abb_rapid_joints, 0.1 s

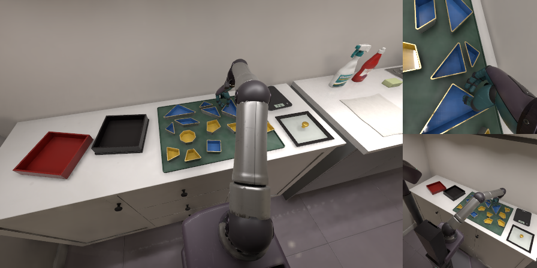R joints 19 61 0 44 17 69 -70, 689 -166 39, -23 -24 -94, 65 68 -33, 14, tips 15 32 124, 24 62 125, 6 61 125, -10 40 66, -21 39 60. Torso joints 672. Base. Camera 18 135 652, 62 -15 -77, -23 -97 0
MoveAbsJ [18.6,60.5,0.1,43.7,17.3,68.8,-70.2], vmax, fine, tool0;
g_MoveTo 14.4;
Set_thumb [15.1,31.9,124.3];
Set_index [23.6,61.6,124.9];
Set_middle [6.5,61.1,125.5];
Set_ring [-9.9,40.0,66.4];
Set_little [-20.9,39.1,59.7];
Set_torso [671.8];
Set_base [0.0,0.0,0.0];

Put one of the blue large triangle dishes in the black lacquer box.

MoveAbsJ [18.7,61.3,0.3,44.5,17.4,67.3,-70.6], vmax, fine, tool0;
Set_thumb [15.1,31.8,124.3];
Set_index [23.6,61.4,124.8];
Set_middle [6.5,60.8,125.0];
Set_ring [-10.0,40.9,66.0];
Set_little [-20.5,39.1,59.7];
Set_base [-0.1,0.1,0.0];
